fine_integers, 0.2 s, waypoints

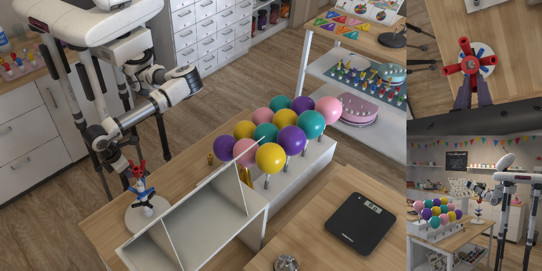R 522 -356 1074, 4 26 -96, 98 -19 -1, 11. Base. Camera 1250 -767 2004, -47 54 -70, 78 63 -5
52242,-35618,107431,-22741,-18803,-2998,1142,0,0,0

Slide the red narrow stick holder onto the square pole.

52260,-35889,107066,-22779,-18820,-2957,31,-1,17,0
